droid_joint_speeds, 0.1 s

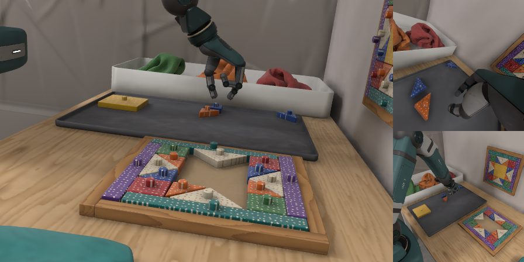R joints -23 33 114 -6 17, 570 246 863, -2 19 -98, 99 17 1, 11, tips 15 28 124, 15 65 125, 6 43 74. Torso joints 591. Base. Camera 586 -661 1033, -7 96 -28, 99 10 9

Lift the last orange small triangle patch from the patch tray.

[-0.19, 0.12, 0.02, -0.14, 0.01, 0.89, 0.000, 0.000, 0.000, 0.000, 0.000, 0.000, 0.000, 0.000, 0.000, 0.000, 0.000, 0.000, 0.00]
